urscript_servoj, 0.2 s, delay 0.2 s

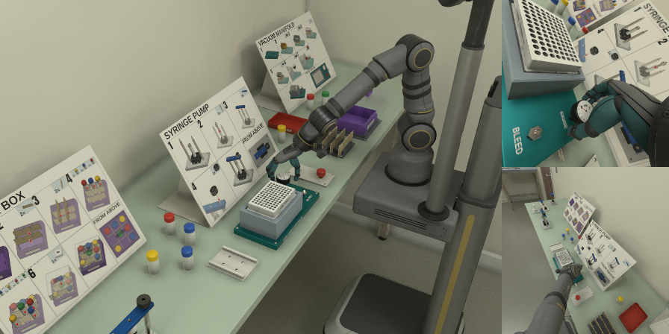R joints -26 5 24 122 -34 23 45, 353 311 63, -1 -1 -100, 85 52 -2, 54, tips 12 6 105, 18 73 105, 3 73 105. Torso joints 529. Base. Camera -202 1471 974, 41 -72 -56, -87 -50 -1
servoj([-0.4547, 0.0830, 0.4152, 2.1245, -0.5866, 0.3967, 0.7918])
rq_move(84)
set_thumb([0.012, 0.006, 0.105])
set_index([0.018, 0.073, 0.105])
set_middle([0.003, 0.073, 0.105])
set_torso([0.529])
set_base([0.000, 0.000, 0.0000])

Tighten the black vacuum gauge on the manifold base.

servoj([0.0890, 0.1632, 0.7954, 2.0773, 0.4408, 0.4072, -0.8434])
rq_move(82)
set_thumb([0.013, 0.006, 0.105])
